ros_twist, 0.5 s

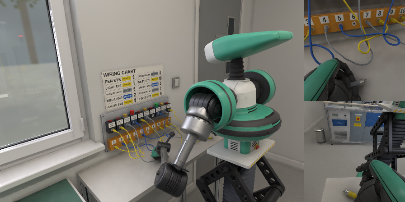R 341 -318 62, -19 -49 -85, -94 35 0, 71, tips 15 -12 123, 15 104 124, 6 44 74, -10 40 66, -21 39 60. L 402 95 6, 5 -53 -85, -100 -10 0, 3, tips 17 -34 106, 18 -58 108, 6 -44 65, -10 -42 58, -22 -41 53. Base. Camera -371 810 666, 74 -61 -27, -65 -76 -5

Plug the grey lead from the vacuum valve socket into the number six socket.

right_twist: {linear: {x: 0.000, y: 0.000, z: 0.000}, angular: {x: 0.00, y: 0.00, z: 0.00}}
right_gripper: {position: 0.071}
right_thumb: {thumb_x: 0.000, thumb_y: 0.000, thumb_z: 0.000}
right_index: {index_x: 0.000, index_y: 0.000, index_z: 0.000}
right_middle: {middle_x: 0.000, middle_y: 0.000, middle_z: 0.000}
right_ring: {ring_x: 0.000, ring_y: 0.000, ring_z: 0.000}
right_little: {little_x: 0.000, little_y: 0.000, little_z: 0.000}
left_twist: {linear: {x: -0.005, y: 0.001, z: 0.068}, angular: {x: 0.03, y: 0.25, z: 0.00}}
left_gripper: {position: 0.000}
left_thumb: {thumb_x: 0.001, thumb_y: -0.002, thumb_z: 0.000}
left_index: {index_x: 0.000, index_y: 0.000, index_z: 0.000}
left_middle: {middle_x: 0.000, middle_y: 0.000, middle_z: -0.002}
left_ring: {ring_x: 0.000, ring_y: 0.000, ring_z: 0.000}
left_little: {little_x: -0.001, little_y: -0.001, little_z: -0.002}
cmd_vel: {linear: {x: 0.000, y: 0.000}, angular: {z: 0.000}}
